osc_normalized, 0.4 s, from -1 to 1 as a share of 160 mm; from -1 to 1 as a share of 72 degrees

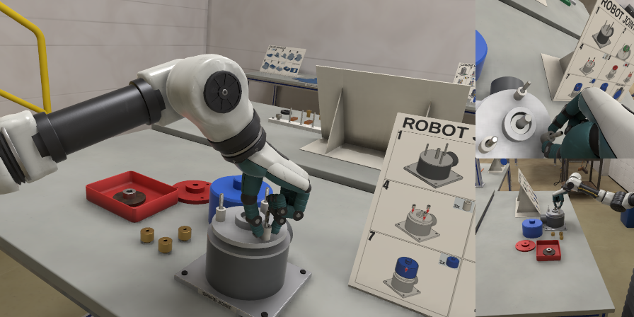R 501 -668 122, 0 0 -100, 86 -51 0, 4, tips 15 32 125, 16 58 126, 7 44 72, -10 41 64, -21 39 58. Base. Camera 80 -902 387, 77 54 -33, 60 -80 8

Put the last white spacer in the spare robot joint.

[0.000, 0.000, 0.000, 0.000, 0.000, 0.000, 0.81, -0.006, -0.047, 0.003, -0.006, 0.038, 0.004, 0.000, 0.000, 0.000, 0.000, 0.000, 0.000, 0.000, 0.000, 0.000, 0.000, 0.000, 0.000]
